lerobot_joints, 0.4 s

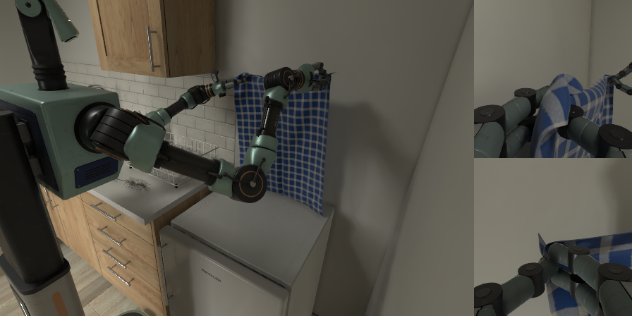R joints 46 43 101 19 -58 -161, 694 -501 590, 96 -27 0, 0 -1 -100, 0, tips 0 -4 145, 12 4 149, -12 5 147. L joints 62 -19 49 87 -48 13, 744 -144 545, 40 -85 33, -90 -43 1, 0, tips 0 1 145, 12 -5 148, -12 -5 148. Torso joints 793. Camera -232 -759 683, 76 50 -41, 56 -83 2
{"right_j1.pos": 45.9, "right_j2.pos": 42.8, "right_j3.pos": 100.6, "right_j4.pos": 18.7, "right_j5.pos": -57.5, "right_j6.pos": -161.1, "right_grip.pos": 0, "right_thumb_x.pos": 0.0, "right_thumb_y.pos": -4.4, "right_thumb_z.pos": 144.7, "right_index_x.pos": 11.5, "right_index_y.pos": 4.3, "right_index_z.pos": 148.5, "right_middle_x.pos": -11.5, "right_middle_y.pos": 4.7, "right_middle_z.pos": 147.3, "left_j1.pos": 62.1, "left_j2.pos": -19.1, "left_j3.pos": 49.3, "left_j4.pos": 86.9, "left_j5.pos": -47.8, "left_j6.pos": 13.3, "left_grip.pos": 0, "left_thumb_x.pos": 0.0, "left_thumb_y.pos": 1.5, "left_thumb_z.pos": 145.0, "left_index_x.pos": 11.5, "left_index_y.pos": -5.0, "left_index_z.pos": 147.5, "left_middle_x.pos": -11.5, "left_middle_y.pos": -5.5, "left_middle_z.pos": 147.6, "t1.pos": 792.5}

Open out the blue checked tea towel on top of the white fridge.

{"right_j1.pos": 41.3, "right_j2.pos": 52.1, "right_j3.pos": 110.1, "right_j4.pos": 29.4, "right_j5.pos": -73.5, "right_j6.pos": -155.0, "right_grip.pos": 0, "right_thumb_x.pos": 0.0, "right_thumb_y.pos": 17.0, "right_thumb_z.pos": 132.0, "right_index_x.pos": 11.5, "right_index_y.pos": -16.7, "right_index_z.pos": 136.5, "right_middle_x.pos": -11.5, "right_middle_y.pos": -15.0, "right_middle_z.pos": 137.0, "left_j1.pos": 57.3, "left_j2.pos": -17.1, "left_j3.pos": 55.4, "left_j4.pos": 83.5, "left_j5.pos": -61.4, "left_j6.pos": 18.5, "left_grip.pos": 0, "left_thumb_x.pos": 0.0, "left_thumb_y.pos": -21.1, "left_thumb_z.pos": 130.5, "left_index_x.pos": 11.5, "left_index_y.pos": 14.8, "left_index_z.pos": 136.4, "left_middle_x.pos": -11.5, "left_middle_y.pos": 14.5, "left_middle_z.pos": 137.0, "t1.pos": 792.5}
